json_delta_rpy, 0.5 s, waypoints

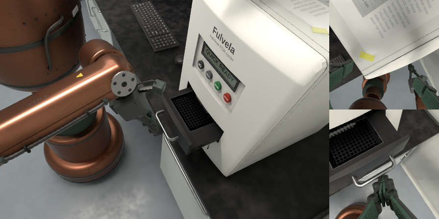R 586 -192 957, 40 10 -91, 47 -88 11, 0. L 644 21 1319, 0 0 -100, 0 -100 0, 138. Camera 692 -489 1497, -16 56 -81, 94 34 5

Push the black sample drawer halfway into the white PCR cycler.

{"right": {"position": {"x": 24.7, "y": 24.7, "z": 0.5}, "rotation": {"roll": 0.2, "pitch": -0.3, "yaw": 0.0}, "grip": 0.01}, "left": {"position": {"x": -0.1, "y": -0.1, "z": 0.1}, "rotation": {"roll": -0.1, "pitch": 0.0, "yaw": 0.0}}}
